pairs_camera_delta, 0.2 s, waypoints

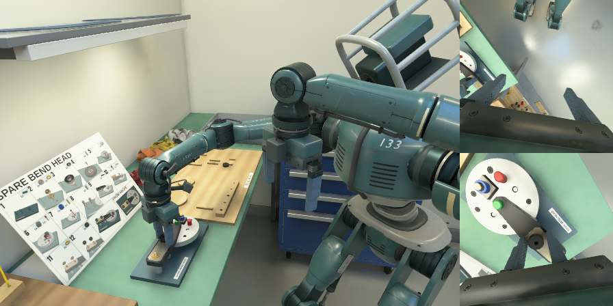R -180 233 878, 4 91 42, 71 27 -65, 36. L 114 72 619, 4 90 43, 53 35 -78, 110. Base. Camera 662, -4 -90 -43

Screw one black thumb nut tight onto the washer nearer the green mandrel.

R: position x=+0 y=+0 z=+0 rotation rx=+0.0 ry=-0.2 rz=-0.1 | L: position x=+0 y=+0 z=+0
